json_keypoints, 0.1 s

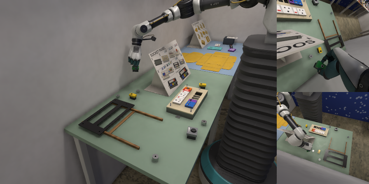R 279 -722 177, -15 -30 -94, 82 49 -28, 10, tips 17 29 124, 17 62 125, 7 45 63, -11 43 56, -22 42 51. Base. Camera 1164 -61 599, -70 -52 -48, -57 82 -4
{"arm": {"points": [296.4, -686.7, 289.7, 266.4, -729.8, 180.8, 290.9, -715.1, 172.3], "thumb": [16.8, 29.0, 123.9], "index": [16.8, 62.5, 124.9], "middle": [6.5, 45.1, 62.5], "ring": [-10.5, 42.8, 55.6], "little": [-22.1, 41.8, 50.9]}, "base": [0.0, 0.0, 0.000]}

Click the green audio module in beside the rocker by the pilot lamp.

{"arm": {"points": [320.4, -669.8, 290.5, 291.6, -708.0, 180.0, 308.7, -699.4, 174.4], "thumb": [19.5, 57.0, 112.9], "index": [20.3, 35.4, 112.9], "middle": [6.5, 45.1, 62.4], "ring": [-10.7, 43.0, 55.2], "little": [-21.6, 41.9, 51.1]}, "base": [-0.3, -0.2, 0.000]}
